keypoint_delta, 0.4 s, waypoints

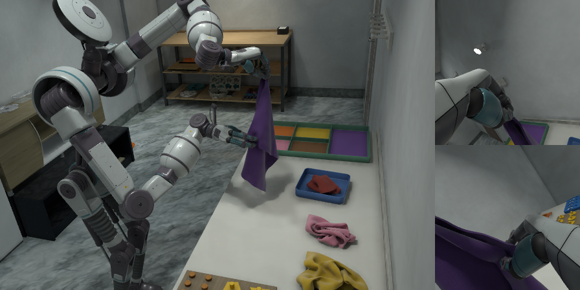R 89 720 1444, 95 29 -9, -3 -20 -98, 3, tips 25 48 152, 32 72 155, 6 70 154. L 150 474 1515, 53 82 24, -75 58 -33, 0, tips 24 -57 151, 30 -67 153, 6 -65 155. Base. Camera 1024, -3 45 89, 100 7 0

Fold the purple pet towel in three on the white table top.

R501502496500498495501500504t500527489i498481492m501490495 L500501500500499500500499500t501476488i500513494m501512494
